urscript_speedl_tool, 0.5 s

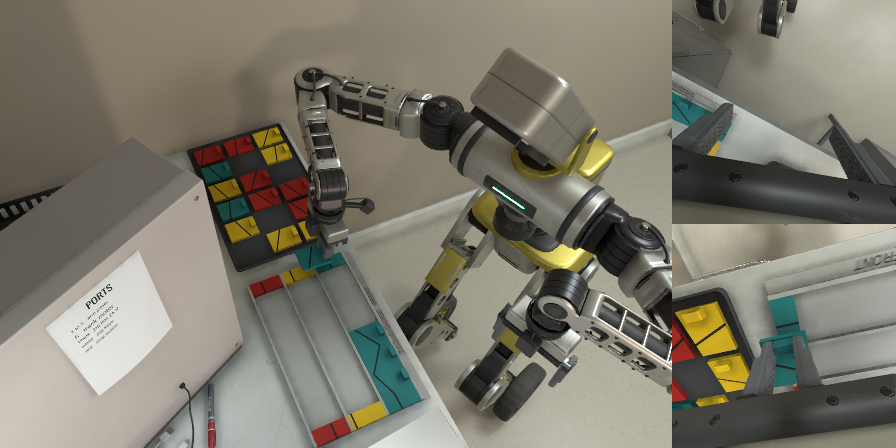R -17 1111 780, -6 100 -3, 41 0 -91, 21. L 339 980 460, 0 100 0, 69 0 -72, 110. Base. Camera 1176, 1 80 61, 100 -1 0

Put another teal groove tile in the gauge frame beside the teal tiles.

speedl(in_tool([0.043, 0.216, -0.001, 0.02, -0.09, 0.00]), a=5) # right
rq_move(255) # right
speedl(in_tool([0.000, 0.000, 0.000, 0.00, 0.00, 0.00]), a=5) # left
rq_move(0) # left
set_base([0.000, 0.000, 0.000])
